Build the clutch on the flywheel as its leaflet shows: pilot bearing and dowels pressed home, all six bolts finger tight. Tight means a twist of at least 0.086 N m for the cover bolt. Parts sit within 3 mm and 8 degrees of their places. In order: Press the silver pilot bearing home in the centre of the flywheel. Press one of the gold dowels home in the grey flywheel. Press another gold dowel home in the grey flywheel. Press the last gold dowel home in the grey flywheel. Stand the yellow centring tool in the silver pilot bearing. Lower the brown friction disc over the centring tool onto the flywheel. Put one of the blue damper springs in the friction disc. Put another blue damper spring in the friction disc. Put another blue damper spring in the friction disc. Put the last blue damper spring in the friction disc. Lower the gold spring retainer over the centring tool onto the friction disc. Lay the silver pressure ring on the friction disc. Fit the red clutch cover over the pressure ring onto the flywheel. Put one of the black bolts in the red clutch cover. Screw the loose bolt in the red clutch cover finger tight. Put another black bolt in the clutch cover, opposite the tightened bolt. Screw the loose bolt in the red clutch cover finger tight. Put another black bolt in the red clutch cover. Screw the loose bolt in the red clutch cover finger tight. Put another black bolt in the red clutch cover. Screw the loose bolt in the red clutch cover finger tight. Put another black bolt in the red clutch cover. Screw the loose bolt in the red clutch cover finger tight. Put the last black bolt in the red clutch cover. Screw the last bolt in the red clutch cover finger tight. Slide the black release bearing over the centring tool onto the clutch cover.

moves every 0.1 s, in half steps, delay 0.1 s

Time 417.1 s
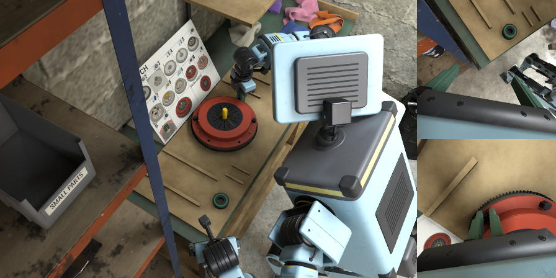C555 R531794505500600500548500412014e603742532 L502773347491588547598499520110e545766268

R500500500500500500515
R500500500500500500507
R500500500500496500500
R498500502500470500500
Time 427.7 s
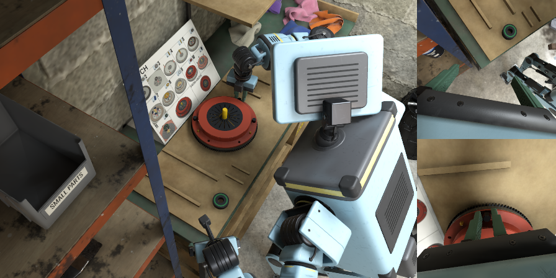C555 R530794505500600500594500466021e603744532 L502773347491588547598499520110e545766269

R498502500500446500500
R498500500500474500500
R500500500
hold
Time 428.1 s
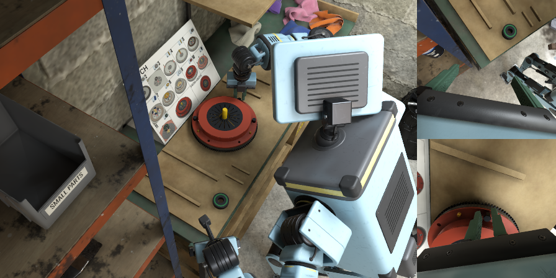C555 R529794505500600500600500497021e602744532 L502773347491588547598499520110e545766268

R500500500500500500479
hold
hold
hold
R502500500500506500500
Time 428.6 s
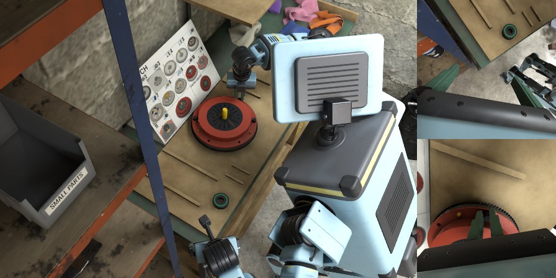C555 R529794505500600500600500497014e602744531 L502773347491588547598499520110e545766268

R502500502500530500500
R504500501500556500500
R504500501500568500500
R504500499500572500500e504490499
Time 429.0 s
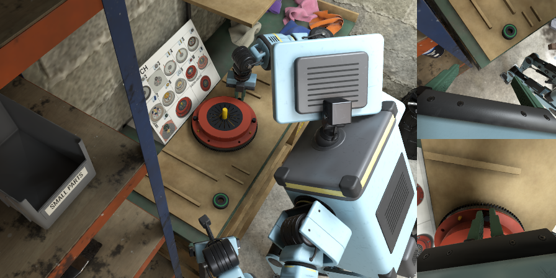C555 R530794505500600500595500470014e603744532 L502773347491588547598499520110e545766268

R504500499500572500500e504486499
R504500497500572500500
R504500497500570500500
R504500497500564500500
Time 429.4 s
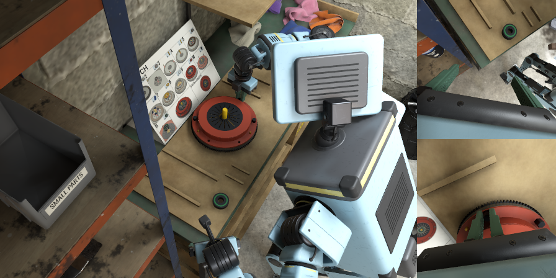C555 R530794505500600500572500430014e603743532 L502773347491588547598499520110e545766269

R504500497500540500500
R502500498500514500514
R502500500500502500507
hold
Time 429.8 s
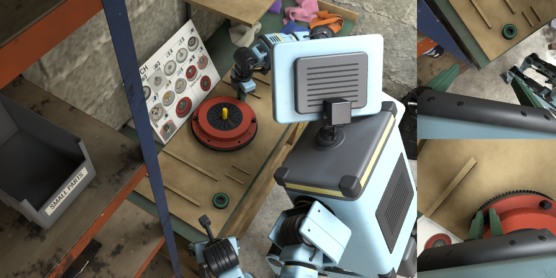C555 R531794505500600500547500412022e603742532 L502773347491588547598499520110e545766269

hold
R498500500500494500500
R498500500500470500500
R496500503500444500500
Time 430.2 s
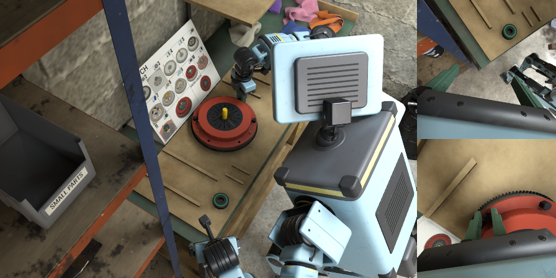C555 R531794505500600500548500412021e603742532 L502773347491588547598499520110e545766269

R496500503500432500500
R496500503500430500500e498500498
R496500503500428500500e498496498
R496500503500428500500
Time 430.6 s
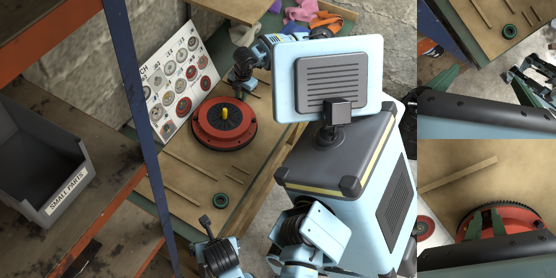C555 R530794505500600500582500443021e603743532 L502773347491588547598499520110e545767269

R496500501500430500500
R496502501500436500500
R498500498500460500500
R498498498500484500500
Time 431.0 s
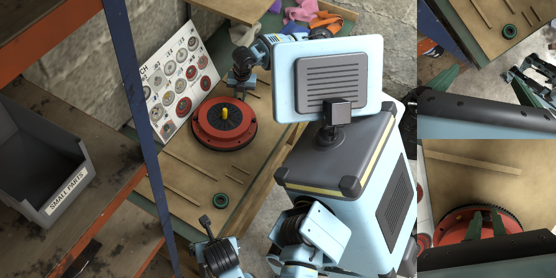C555 R529795505500600500600500490021e602744532 L502773347491588547598499520110e545767269

R500500500
hold
R500500500500502500479
hold
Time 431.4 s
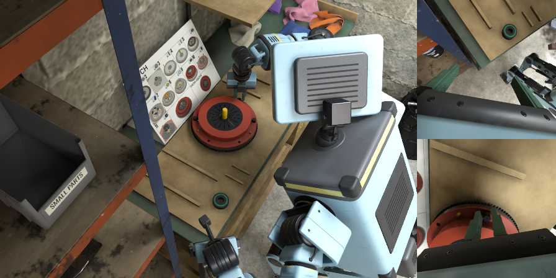C555 R529794505500600500600500497021e602744532 L502773347491588547598499520110e545767269

hold
hold
R502500500500504500500
R502500502500528500500
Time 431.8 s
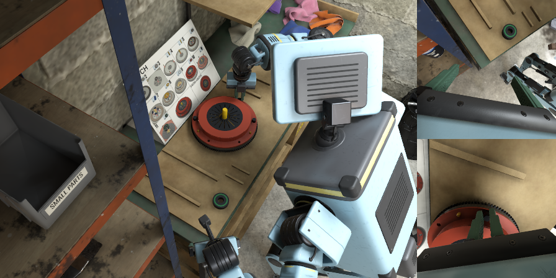C555 R529794505500600500600500496014e602744531 L502773347491588547598499520110e545767269

R504500501500556500500
R506498501500570500500
R506498499500570500500e504488499
R506498499500572500500
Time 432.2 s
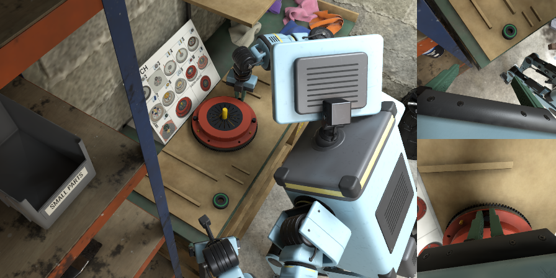C555 R530794505500600500591500458014e603744532 L502773347491588547598499520110e545767269

R505498497500572500500
R505498497500570500500
R505498497500564500500
R504498497500540500500
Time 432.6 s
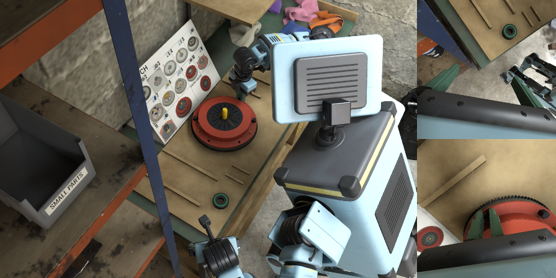C555 R531794505500600500557500418014e603743532 L502773347491588547598499520110e545767269

R504498499500514500515
R502498500500502500507
hold
R500500500
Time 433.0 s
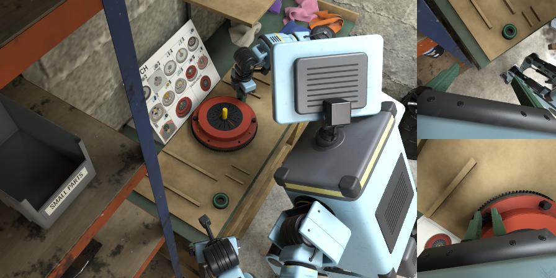C555 R531794505500600500547500412021e604743532 L502773347491588547598499520110e545767269

R500500500500494500500
R498500502500470500500
R496500503500446500500
R496502503500432498500e496502499
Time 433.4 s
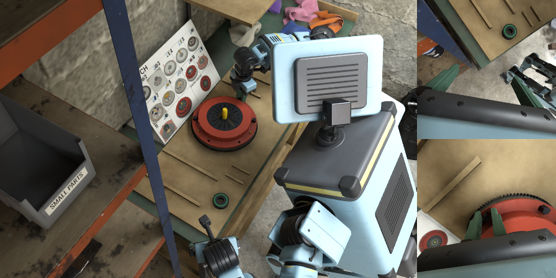C555 R531794505500600500559500420021e603743532 L502773347491588547598499520110e545767269

R496502503500428498500e498498498
R496500503500428500500
R496500503500428500500
R496498501500430500500
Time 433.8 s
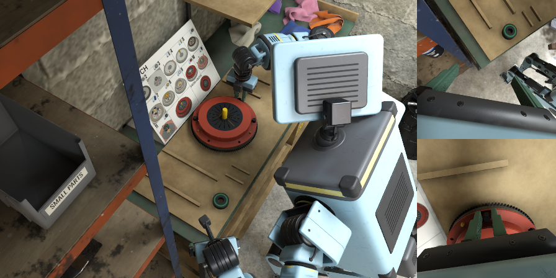C555 R530794505500600500592500461021e603743532 L502773347491588547598499520110e545766269

R496500501500436500500
R496500501500460502500
hold
hold
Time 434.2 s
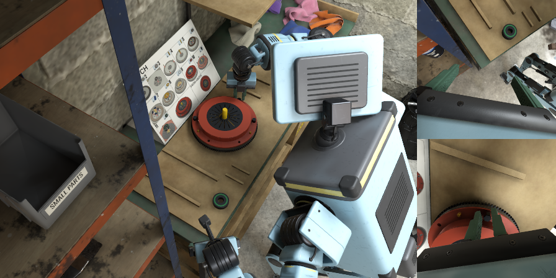C555 R529794505500600500600500497021e602745532 L502773347491588547598499520110e545766269

hold
R502500500500500498479
hold
R500500500
hold
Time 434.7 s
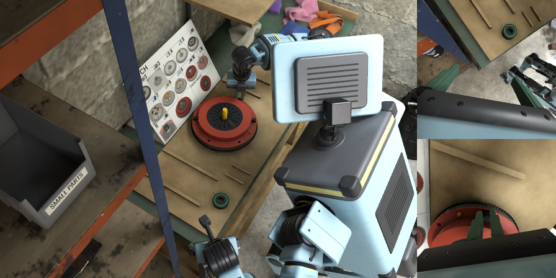C555 R529794505500600500600500497014e602745532 L502773347491588547598499520110e545766269

R502500500500516500500
R504500499500544500500
R504500499500564500500e504490499
R504500499500572500500
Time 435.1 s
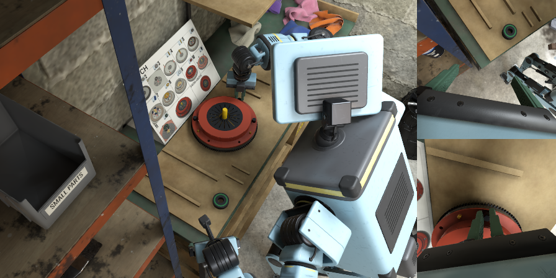C555 R529794505500600500598500483014e602745532 L502773347491588547598499520110e545766269

R504500499500572500500
R504500497500572500500
R504500497500570500500
R504500497500570500500
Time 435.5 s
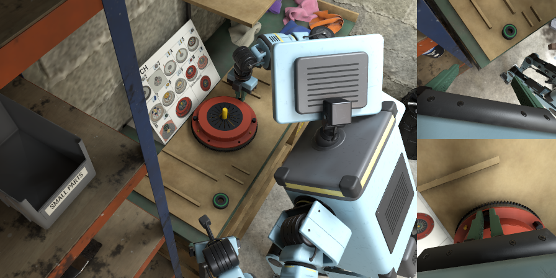C555 R530794505500600500572500430014e603743532 L502773347491588547598499520110e545766269

R502500498500554500500e502492500
R502500498500526500500
hold
hold
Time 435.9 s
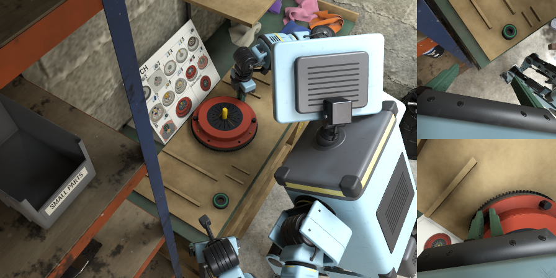C555 R531794505500600500547500412014e603742532 L502773347491588547598499520110e545766268

R500500500
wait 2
R500500500500500500515
R500500500500500500507
hold
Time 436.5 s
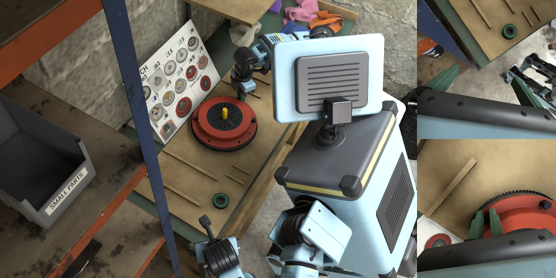C555 R531794505500600500547500412020e603742532 L502773347491588547598499520110e545766268

hold
R500500500500484500500
R498500502500456500500
R499500504500436500500
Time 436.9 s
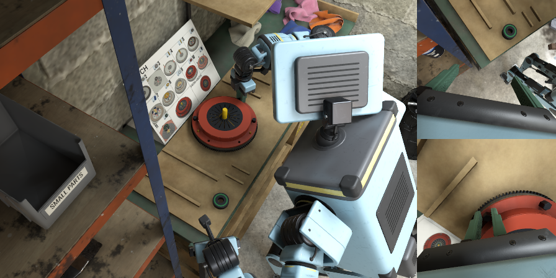C555 R531794505500600500551500414021e603742532 L502773347491588547598499520110e545766268

R497500505500430500500
R496500503500428500500
R496500501500428500500e496498499 Le498500500
R494500501500430500500
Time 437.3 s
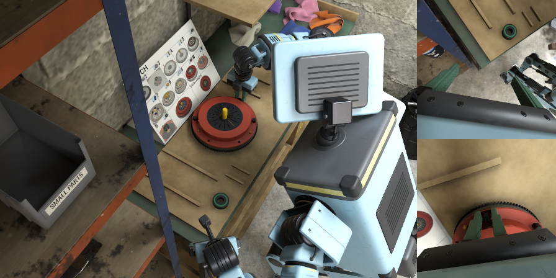C555 R530794505500600500586500449021e603744532 L502773347491588547598499520110e545766268

R494500501500432500500
R496500501500446500500
R498500500500474500500
R500500500
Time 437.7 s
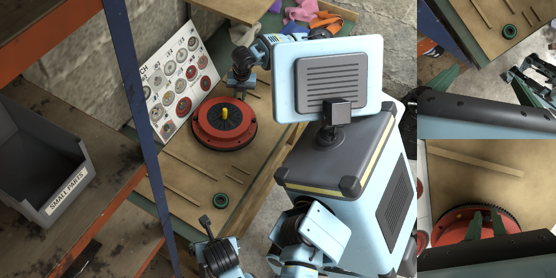C555 R529794505500600500600500494021e602744531 L502773347491588547598499520110e545766268

hold
R500500500500500500479
R500500500
hold
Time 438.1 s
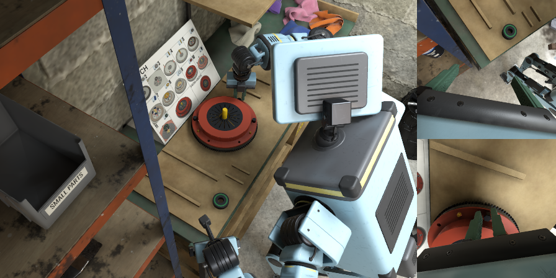C555 R529794505500600500600500497014e602744531 L502773347491588547598499520110e545766268

hold
R500500500500504500500
R502500500500528500500
R504500499500556500500
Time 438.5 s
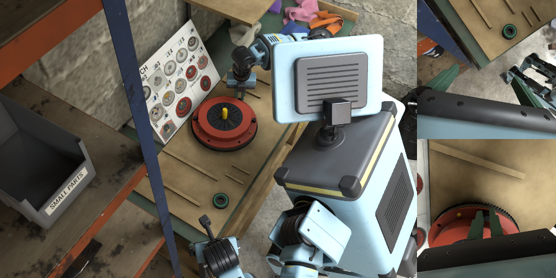C555 R529794505500600500599500488014e602744532 L502773347491588547598499520110e545766268

R504500499500570500500
R504500499500572500500e504488499
R504500497500572500500
R504500497502572500500
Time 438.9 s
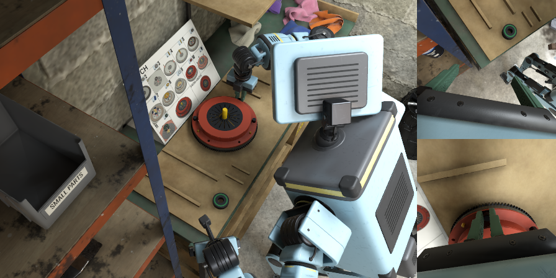C555 R530794505500600500584500446014e603743532 L502773347491588547598499520110e545766268

R504500497502570500500
R502500498500564500500
R502500498500540500500
R500500498500514500514
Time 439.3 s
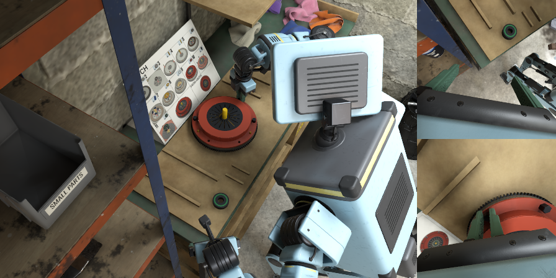C555 R531794505500600500549500413014e603743532 L502773347491588547598499520110e545766268

R500500500500502500507
hold
hold
R500500500500494500500
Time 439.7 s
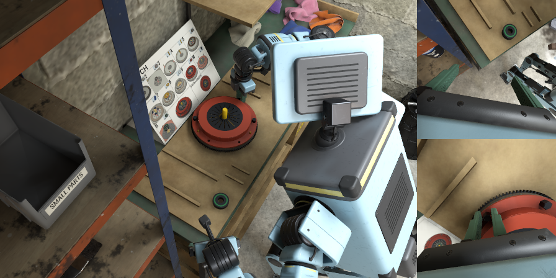C555 R531794505500600500547500412021e603743532 L502773347491588547598499520110e545766268

R500500502500470500500
R498500502500444500500
R496500503500432500500e500500500
R496502503500428500500e500500500
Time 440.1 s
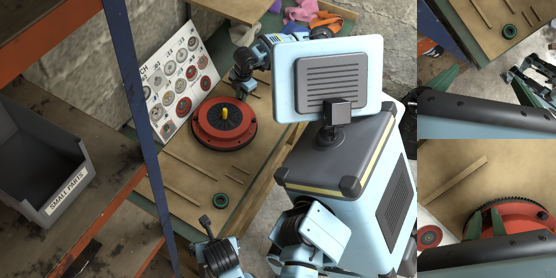C555 R531794505500600500569500428021e603743532 L502773347491588547598499520110e545766268

R496500503500428500500e498502500
R496502503500428500500e498506498 Le498506500
R494500501500430500500e496504499
R496500501500436500500e496504499
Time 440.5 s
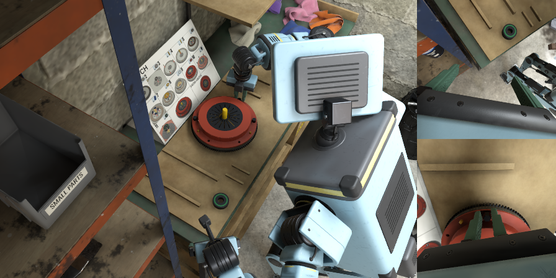C555 R530795505500600500596500473021e603743532 L502774347491588547598499520110e545766268

R498496498500460500500
R500500500
hold
hold
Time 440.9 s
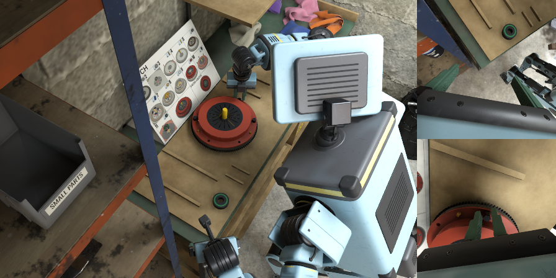C555 R529794505500600500600500497021e602744531 L502773347491588547598499520110e545766269

R500500500500500500479
hold
hold
hold
R502500500500506500500
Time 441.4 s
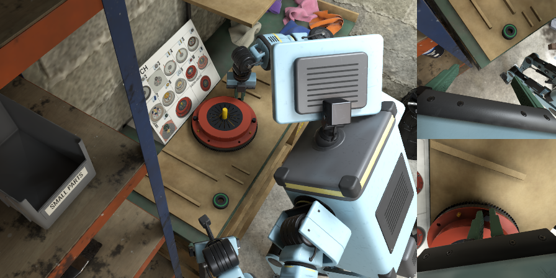C555 R529794505500600500600500497014e602744531 L502773347491588547598499520110e545766268

R502500500500530500500
R504500499500556500500
R504500497500568500500
R504500497500570500500
